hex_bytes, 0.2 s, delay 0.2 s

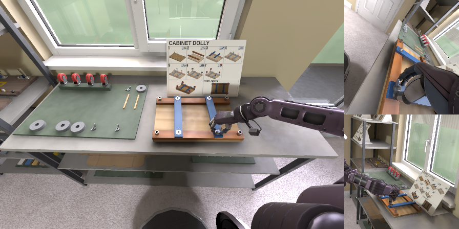R 195 491 334, 0 100 1, -93 0 36, 20, tips 13 23 104, 20 56 105, 5 56 105, -8 34 55, -17 33 50. Base. Head -15 49. Camera 555, 0 75 66, 100 0 0

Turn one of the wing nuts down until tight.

7F87FE805818808AE0DF68018237F37FA7F17F98007F27F9800800800800800800800800800800800
